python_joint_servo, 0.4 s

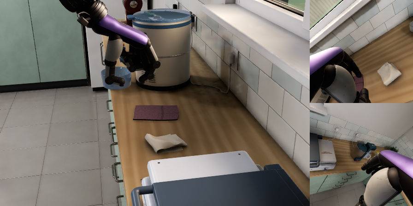R joints 86 4 -66 105 50 -115 82, 657 92 1326, 0 0 -100, 100 0 0, 168, tips 26 -19 216, 37 182 218, 7 183 219, -22 184 213, -49 181 180. L joints 34 130 -80 131 32 -33 107, 299 890 1073, 0 0 -100, -60 -80 0, 25, tips 29 -46 195, 29 -118 198, 11 -76 130, -17 -71 116, -37 -68 104. Torso joints 633. Camera 1119 -78 1556, -55 73 -40, 81 59 -3
right.servo_j([1.495, 0.068, -1.156, 1.828, 0.869, -2.002, 1.437])
right.gripper.move(0.168)
right.move_thumb(0.026, -0.019, 0.216)
right.move_index(0.037, 0.182, 0.218)
right.move_middle(0.007, 0.183, 0.219)
right.move_ring(-0.022, 0.184, 0.213)
right.move_little(-0.049, 0.181, 0.180)
left.servo_j([0.594, 2.275, -1.402, 2.288, 0.555, -0.584, 1.871])
left.gripper.move(0.025)
left.move_thumb(0.029, -0.046, 0.195)
left.move_index(0.029, -0.118, 0.198)
left.move_middle(0.011, -0.076, 0.130)
left.move_ring(-0.017, -0.071, 0.116)
left.move_little(-0.037, -0.068, 0.104)
torso.move(0.633)

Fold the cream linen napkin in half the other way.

finish()
